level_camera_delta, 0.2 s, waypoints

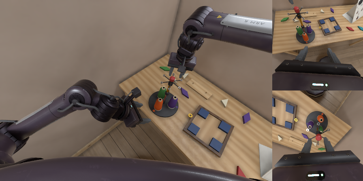R 202 485 434, 0 99 10, -96 -3 26, 42. L 32 499 228, 60 75 26, 40 0 -91, 68. Base. Camera 831, 0 82 57, 100 0 0

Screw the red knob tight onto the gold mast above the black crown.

R502485459516473496540 L501499499500500500533 B500500500
